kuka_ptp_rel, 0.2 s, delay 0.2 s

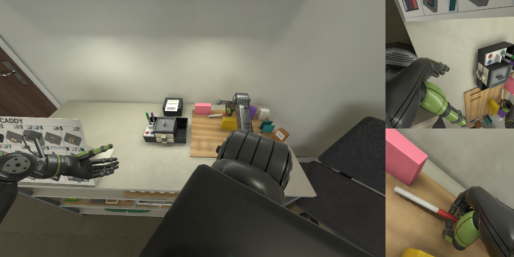R joints -5 34 64 80 21 -71 -1, 226 -747 33, 0 0 -100, 51 -86 0, 2, tips 18 34 106, 18 58 108, 6 44 71, -10 40 63, -21 39 56. L joints 63 10 -65 74 92 -72 110, 464 -144 183, -43 -88 -20, -28 -8 96, 96, tips 15 12 123, 21 -106 124, 4 -106 125, -13 -107 122, -28 -104 102. Torso joints 452. Base. Head -58 47. Camera 64 -71 621, 36 -58 -73, -85 -53 0

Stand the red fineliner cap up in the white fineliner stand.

R: PTP_REL {A1 -0.01, A2 0.08, A3 0.02, A4 0.76, A5 -0.05, A6 -0.76, A7 0.29}
R: GRIP(0.0)
R: SET_middle({middle_x 0.1, middle_y 0.1, middle_z -2.8})
R: SET_ring({ring_x 0.1, ring_y 0.0, ring_z -1.7})
R: SET_little({little_x -0.2, little_y 0.9, little_z -1.3})
